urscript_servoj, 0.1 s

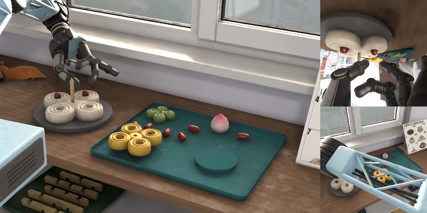R joints -28 83 -27 35 -5 109 54, 798 146 95, -50 -65 -58, 77 -64 6, 30, tips 0 -24 176, 30 124 157, 0 28 178, -30 -25 119. Torso joints 522. Camera -548 -597 716, 85 31 -42, 35 -94 2
servoj([-0.4852, 1.4447, -0.4661, 0.6056, -0.0927, 1.9107, 0.9509])
rq_move(205)
set_thumb([0.000, -0.024, 0.176])
set_index([0.030, 0.124, 0.157])
set_middle([0.000, 0.028, 0.178])
set_ring([-0.030, -0.025, 0.119])
set_torso([0.522])

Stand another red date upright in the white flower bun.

servoj([-0.5265, 1.3328, -0.5335, 0.7896, -0.0318, 1.7721, 0.8927])
rq_move(204)
set_middle([0.000, 0.029, 0.178])
